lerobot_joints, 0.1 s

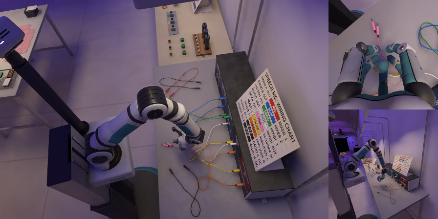R joints 1 46 116 -147 -40 161, 436 85 965, -28 35 -89, 93 -12 -34, 26, tips 0 -24 147, 23 -8 147, 10 15 146, 12 -17 93, -17 -5 146. Torso joints 876. Base. Camera 360 -472 2225, 2 54 -84, 96 -23 -13
{"j1.pos": 0.5, "j2.pos": 45.7, "j3.pos": 115.9, "j4.pos": -147.3, "j5.pos": -40.4, "j6.pos": 160.9, "grip.pos": 17, "thumb_x.pos": 0.0, "thumb_y.pos": -24.5, "thumb_z.pos": 146.9, "index_x.pos": 23.0, "index_y.pos": -7.9, "index_z.pos": 146.6, "middle_x.pos": 10.2, "middle_y.pos": 14.7, "middle_z.pos": 146.3, "ring_x.pos": 12.4, "ring_y.pos": -17.2, "ring_z.pos": 92.9, "little_x.pos": -17.3, "little_y.pos": -5.3, "little_z.pos": 146.5, "t1.pos": 876.2, "forward.pos": 0.0, "left.pos": 0.0, "turn_left.pos": 0.0}

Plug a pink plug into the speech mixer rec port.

{"j1.pos": -3.7, "j2.pos": 49.1, "j3.pos": 113.8, "j4.pos": -151.4, "j5.pos": -40.6, "j6.pos": 161.0, "grip.pos": 16, "thumb_x.pos": 0.0, "thumb_y.pos": -24.7, "thumb_z.pos": 146.8, "index_x.pos": 22.7, "index_y.pos": -7.8, "index_z.pos": 146.6, "middle_x.pos": 10.2, "middle_y.pos": 14.5, "middle_z.pos": 146.3, "ring_x.pos": 11.9, "ring_y.pos": -16.7, "ring_z.pos": 93.0, "little_x.pos": -17.3, "little_y.pos": -5.2, "little_z.pos": 146.5, "t1.pos": 876.2, "forward.pos": 0.0, "left.pos": 0.0, "turn_left.pos": 0.0}
